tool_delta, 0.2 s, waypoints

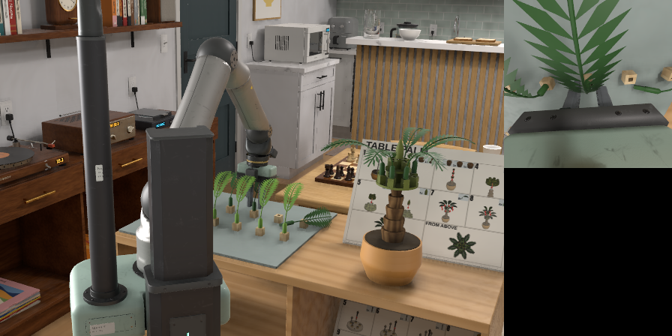R 19 636 1787, -3 100 -6, 89 0 -46, 26. Base. Camera 686, 0 28 96, 100 -2 0

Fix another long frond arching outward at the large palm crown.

R500500500500500500474 B500500500
